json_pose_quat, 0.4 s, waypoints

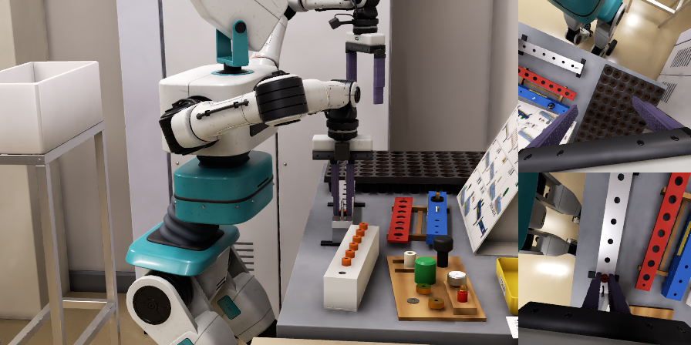R 352 -90 77, 0 0 -100, 98 20 0, 16. L 315 332 262, 0 0 -100, -66 75 0, 128. Base. Camera 739 -1768 615, -32 91 -25, 95 32 -3
{"right": {"position": [0.352, -0.090, 0.077], "rotation": [0.001, 0.633, 0.774, -0.001], "gripper": 0.016}, "left": {"position": [0.315, 0.332, 0.262], "rotation": [0.001, -0.352, 0.936, -0.001], "gripper": 0.128}, "base": [0.000, 0.000, 0.000]}

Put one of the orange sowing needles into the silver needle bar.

{"right": {"position": [0.352, -0.090, 0.076], "rotation": [-0.003, 0.633, 0.774, 0.000], "gripper": 0.033}, "left": {"position": [0.316, 0.332, 0.262]}}
